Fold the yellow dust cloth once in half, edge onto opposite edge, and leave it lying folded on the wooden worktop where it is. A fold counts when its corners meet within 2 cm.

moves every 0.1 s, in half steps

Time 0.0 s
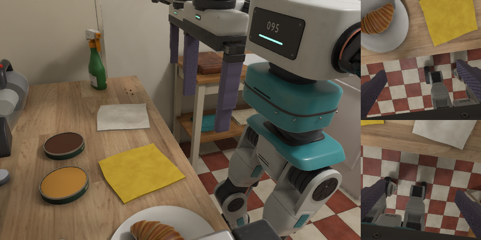C531 R509572439500600500466500594128e496524510 L517560355500600500466500594128e581504317

L500500500500500500489
L494502501500498502500
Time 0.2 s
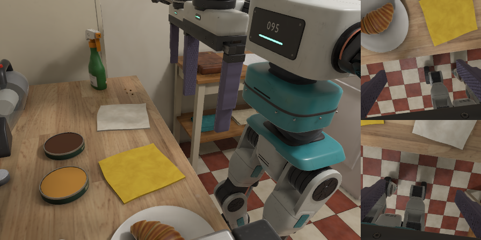C531 R509572439500600500466500594128e496524510 L517560355500600500466500594128e581504317

L484502502499496504468
L472510504497494509500
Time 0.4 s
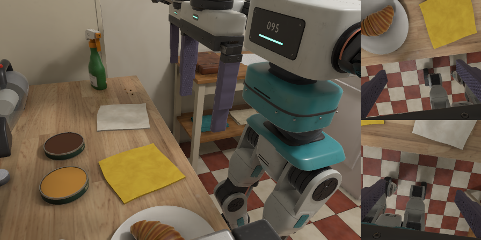C531 R509572439500600500466500594128e496524510 L515560355498600499464500593115e581504318

L462520506496490513460
L458532506496488513471
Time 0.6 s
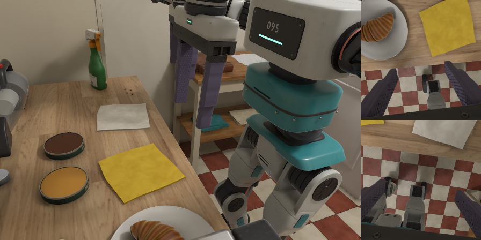C531 R509572439500600500466500594128e496524510 L512562356494600498461500592086e579505318

L458542506496490513469
L458556504496490515500
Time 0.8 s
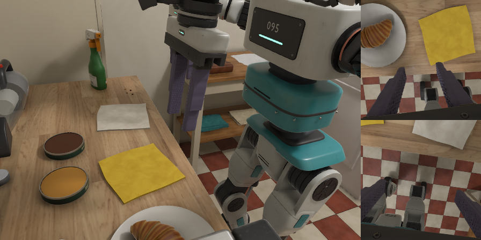C531 R509572439500600500466500594128e496524510 L506568356488599495457499590055e577506319

L458568504496490515496
L458580506496490515500e478520503
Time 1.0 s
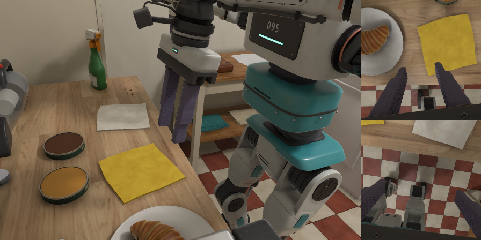C531 R509572439500600500466500594128e496524510 L501576357483598493453498588051e575508318

L457590507496488515500e474522504
L460594506496490515500e472528504
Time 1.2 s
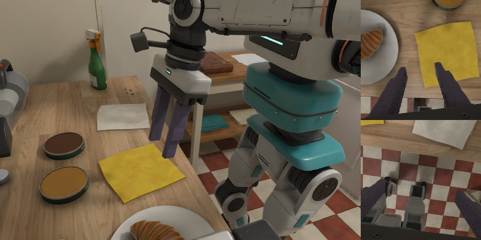C531 R509572439500600500466500594128e496524510 L497587358479597491449497586051e572511319

L466590505498492512500
L476574504497494509500
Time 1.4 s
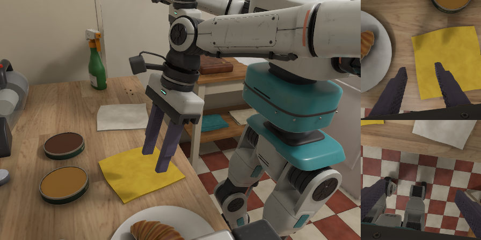C531 R509572439500600500466500594128e496524510 L493596358475596489447496585051e569514320

L482554503499496506500
L490530502499498506500
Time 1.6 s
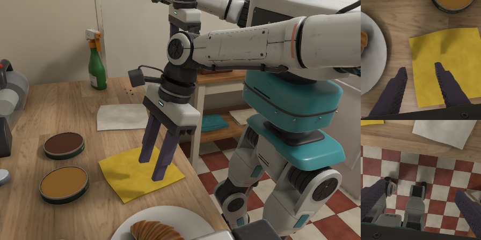C531 R509572439500600500466500594128e496524510 L492600358474596489446495584051e566517320

L498512498
L500502500500500500500
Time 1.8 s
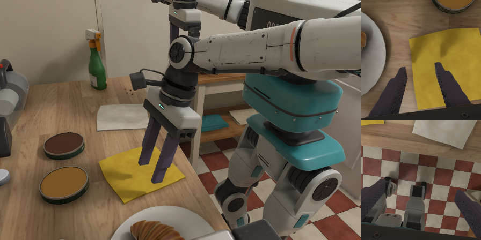C531 R509572439500600500466500594128e496524510 L492602358472595488446495584051e566517320

hold
hold
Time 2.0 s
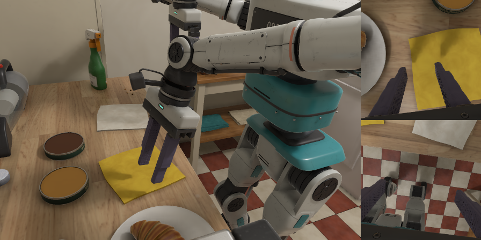C531 R509572439500600500466500594128e496524510 L491602358473596488446495584051e566518321

L500512498
L498532498
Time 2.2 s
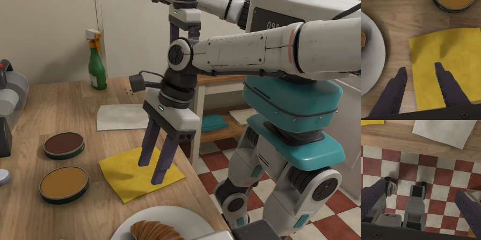C531 R509572439500600500466500594128e496524510 L491604358473596488446495584051e566518320

L498544498
L498542500
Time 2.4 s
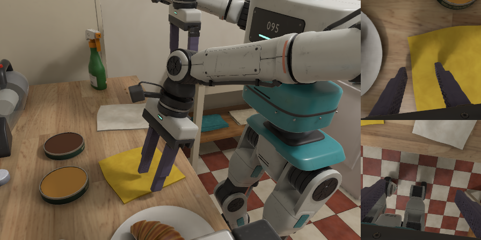C531 R509572439500600500466500594128e496524510 L491609358473596488446495584051e565520321

L500532500
L502524500500500500490
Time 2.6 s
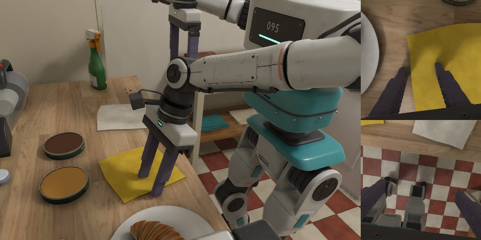C531 R509572439500600500466500594128e496524510 L491612358473596488446495584052e564522321

L498514502
L495512507500500500479
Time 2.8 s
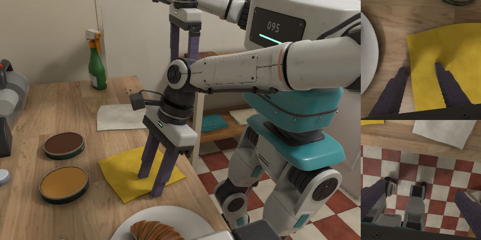C531 R509572439500600500466500594128e496524510 L491612358473595488446495584052e563523321

L494512511
L490512516502500500472
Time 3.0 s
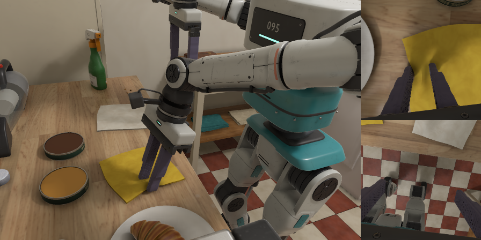C531 R509572439500600500466500594128e496524510 L490612360472595488446494584031e563523322

L495512509
L497512509500500498490
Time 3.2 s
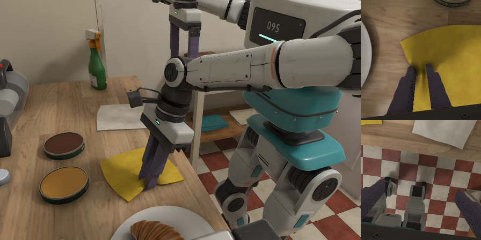C531 R509572439500600500466500594128e496524510 L489612361472595488446494584020e562523322

L496512511
L495512509500500498495
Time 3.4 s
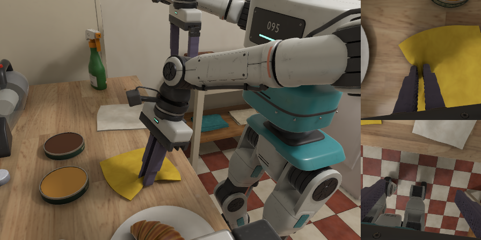C531 R509572439500600500466500594128e496524510 L489612362472595488446495584010e561523323

L495512509500500498495
hold
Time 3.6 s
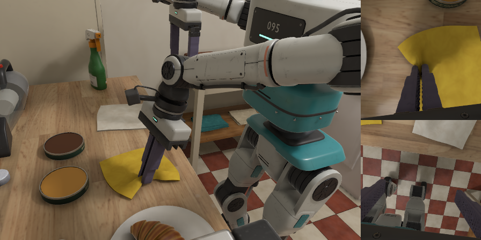C531 R509572439500600500466500594128e496524510 L488612363472595488446495584005e560523324

hold
hold
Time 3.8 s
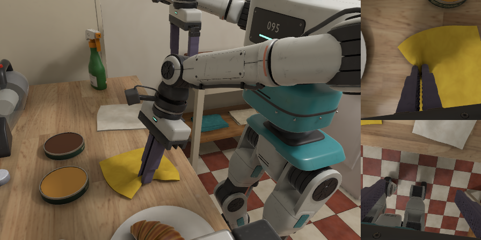C531 R509572439500600500466500594128e496524510 L488612363472595488446495584005e560523324

L502512502502500500490
hold
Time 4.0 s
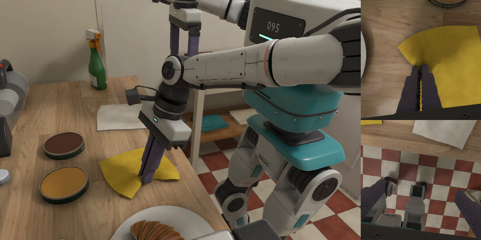C531 R509572439500600500466500594128e496524510 L488612363472595488446494584004e560523324

hold
hold
